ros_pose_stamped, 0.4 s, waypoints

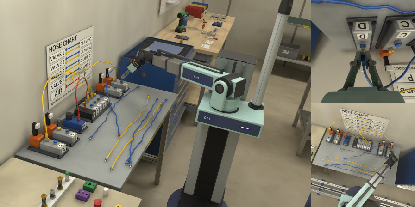R -257 -722 106, 0 -60 -80, 100 1 0, 11. Base. Camera 1712 34 1020, -86 -22 -46, -30 94 12
pose: {position: {x: -0.2566, y: -0.7216, z: 0.1056}, orientation: {x: 0.668, y: 0.674, z: -0.222, w: 0.222}}
gripper: {position: 0.0111}
base: {forward: 0.0000, left: 0.0000, turn_left: 0.000}

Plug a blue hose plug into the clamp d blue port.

pose: {position: {x: -0.2585, y: -0.7222, z: 0.0896}, orientation: {x: 0.674, y: 0.680, z: -0.204, w: 0.204}}
gripper: {position: 0.0000}
base: {forward: -0.0002, left: 0.0000, turn_left: 0.000}
